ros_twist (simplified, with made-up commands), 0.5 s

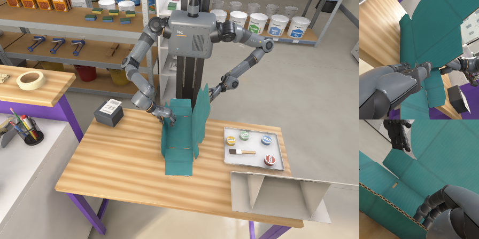R 573 -72 836, -2 17 -99, -8 98 17, 34, tips 17 21 123, 26 72 124, 6 70 124, -15 73 121. L 337 97 887, -3 -100 -2, -95 2 32, 45, tips 71 -88 86, 33 -143 96, 6 -155 99, -22 -147 93. Base. Camera 1391 76 1752, -68 -6 -73, -13 99 3

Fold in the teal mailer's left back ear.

right_twist: {linear: {x: 0.065, y: 0.025, z: -0.016}, angular: {x: -0.39, y: -0.02, z: -0.04}}
right_gripper: {position: 0.065}
right_thumb: {thumb_x: 0.000, thumb_y: -0.015, thumb_z: 0.002}
right_index: {index_x: 0.000, index_y: 0.017, index_z: 0.002}
right_middle: {middle_x: 0.000, middle_y: 0.025, middle_z: 0.001}
right_ring: {ring_x: 0.000, ring_y: 0.017, ring_z: 0.000}
left_twist: {linear: {x: -0.019, y: -0.029, z: -0.003}, angular: {x: -0.05, y: -0.08, z: 0.10}}
left_gripper: {position: 0.046}
left_thumb: {thumb_x: 0.000, thumb_y: 0.000, thumb_z: 0.000}
left_index: {index_x: 0.000, index_y: 0.000, index_z: 0.000}
left_middle: {middle_x: 0.000, middle_y: 0.000, middle_z: 0.000}
left_ring: {ring_x: 0.000, ring_y: 0.000, ring_z: 0.000}
cmd_vel: {linear: {x: 0.000, y: 0.000}, angular: {z: 0.000}}
